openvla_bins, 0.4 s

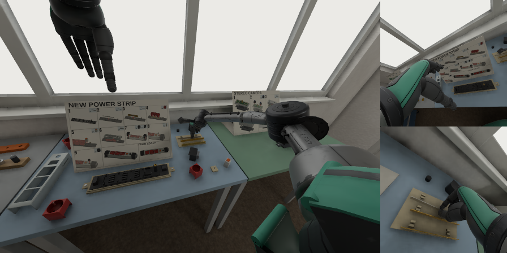R 12 60 797, -10 82 56, -12 -57 81, 0, tips 15 39 125, 16 54 126, 6 44 74, -10 40 66, -22 39 59. L -187 -108 286, -9 83 55, 57 50 -66, 96, tips 15 12 123, 21 -106 124, 4 -106 125, -13 -107 122, -28 -104 102. Base. Camera 509, 9 -83 -55

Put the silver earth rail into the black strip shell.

128 128 128 128 128 128 0 129 132 126 129 125 127 128 128 125 128 128 126 129 128 126 128 128 128 128 128 128 255 128 128 128 128 128 128 128 128 128 128 128 128 128 128 128 128 128 128
